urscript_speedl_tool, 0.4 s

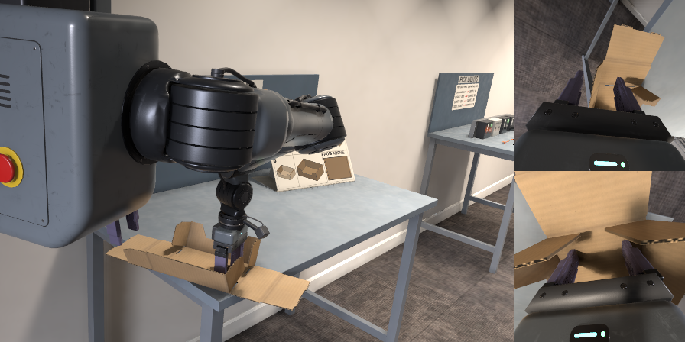R -21 584 1061, 0 100 0, -38 0 -93, 80. L -279 498 1052, 8 98 19, 38 -20 90, 56. Base. Camera 1449, 2 29 96, 100 -9 0

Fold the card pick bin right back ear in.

speedl(in_tool([0.000, 0.000, 0.000, 0.00, 0.00, 0.00]), a=5) # right
rq_move(37) # right
speedl(in_tool([0.009, -0.126, 0.073, -0.01, 0.00, 0.00]), a=5) # left
rq_move(102) # left
set_base([0.000, 0.000, 0.000])
